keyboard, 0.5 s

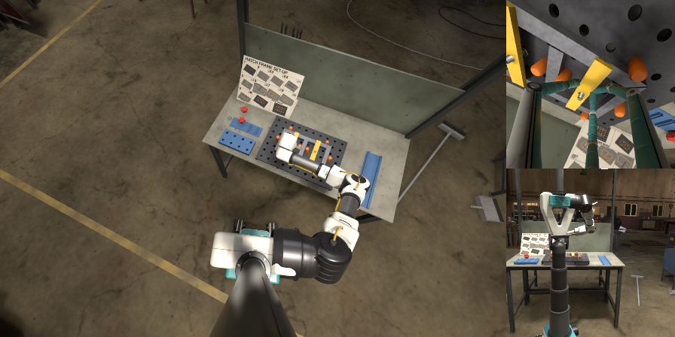R 229 1144 599, 20 90 39, -90 2 43, 18, tips 0 -28 198, 3 8 196, -3 9 195. Base. Camera 2041, 0 93 36, 100 0 0

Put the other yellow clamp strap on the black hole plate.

> d1 f2 w1 k11 j6 z21
